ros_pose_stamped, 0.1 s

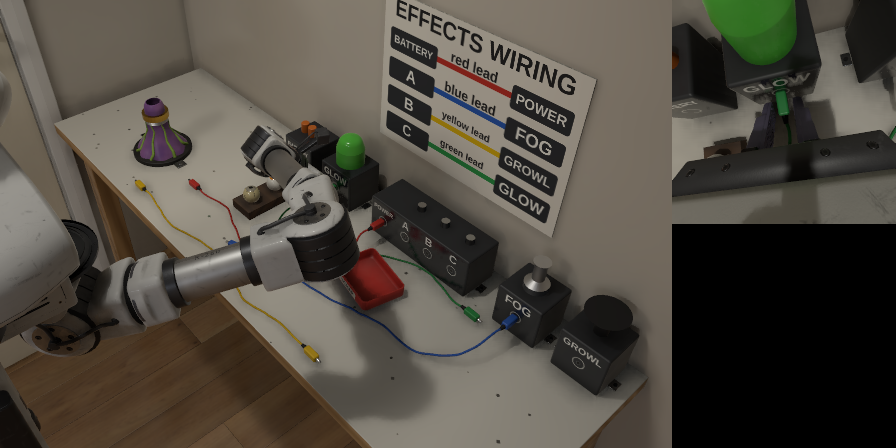R 811 136 51, 64 1 -77, 1 -100 0, 24. Base. Camera 130 -705 923, 48 57 -67, 76 -65 -1
pose: {position: {x: 0.8111, y: 0.1362, z: 0.0511}, orientation: {x: -0.941, y: -0.002, z: -0.340, w: 0.003}}
gripper: {position: 0.0237}
base: {forward: 0.0000, left: 0.0000, turn_left: 0.000}

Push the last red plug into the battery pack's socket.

pose: {position: {x: 0.8071, y: 0.1369, z: 0.0556}, orientation: {x: -0.941, y: -0.002, z: -0.339, w: 0.003}}
base: {forward: 0.0001, left: 0.0000, turn_left: 0.000}
